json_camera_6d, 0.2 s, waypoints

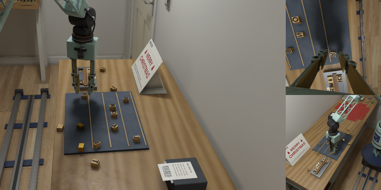R -270 -31 1499, -8 85 52, -99 -12 5, 46. Base. Camera 820, 7 -86 -51
{"arm": {"position": [-0.270, -0.031, 1.499], "rotation": [-0.110, 0.512, -0.852, -0.991, -0.123, 0.055], "gripper": 0.046}, "base": [0.000, 0.000, 0.000]}

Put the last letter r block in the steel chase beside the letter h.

{"arm": {"position": [-0.271, -0.032, 1.500], "rotation": [-0.105, 0.495, -0.862, -0.992, -0.118, 0.053], "gripper": 0.046}, "base": [0.000, 0.000, 0.000]}
